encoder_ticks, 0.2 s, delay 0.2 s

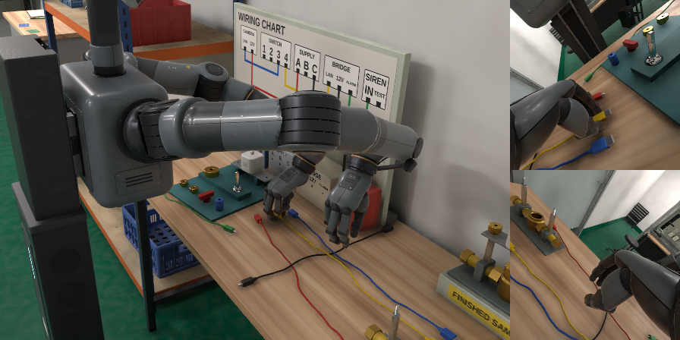R joints 93 86 -110 95 -72 103 6, 411 -380 127, 1 -4 -100, -97 -26 0, 26, tips 17 25 124, 25 68 125, 6 68 125, -13 40 67. L joints 82 13 -96 53 -54 90 52, 437 -79 18, 0 4 -100, 100 5 0, 13, tips 17 -31 124, 25 -60 126, 6 -62 125, -13 -40 67. Torso joints 592. Base. Camera -251 -1065 747, 47 76 -45, 85 -52 2
3112,3030,791,3130,1224,3221,2113,26,17,25,124,25,68,125,6,68,125,-13,40,67,2980,2195,955,2646,1435,3075,2642,13,17,-31,124,25,-60,126,6,-62,125,-13,-40,67,592,0,0,2048

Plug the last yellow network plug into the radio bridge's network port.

3112,3030,791,3129,1224,3221,2113,26,17,25,124,26,67,124,6,68,125,-13,41,67,3020,2296,991,2803,1444,3080,2714,0,19,-52,117,24,-48,121,6,-53,121,-13,-40,64,593,0,0,2048
